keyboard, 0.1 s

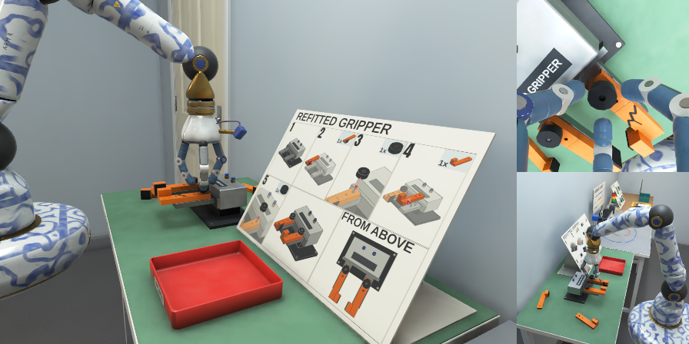R -123 211 747, 0 100 0, -72 0 -69, 36, tips 0 -26 147, 23 13 147, -22 13 146. Base. Camera 1165, 1 24 97, 100 -2 0

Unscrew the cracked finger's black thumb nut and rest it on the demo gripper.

> f1 e6
